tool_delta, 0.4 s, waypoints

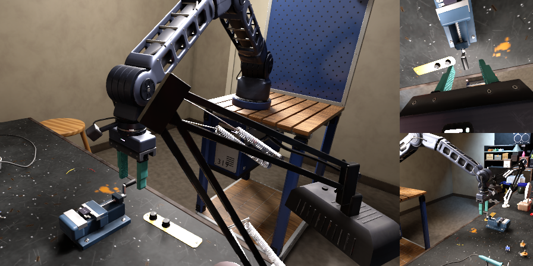R -136 350 577, 0 100 0, -78 -1 63, 57. Camera 438, 3 36 93, 100 -8 0

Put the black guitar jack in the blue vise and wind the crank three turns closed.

R477500429500500500553
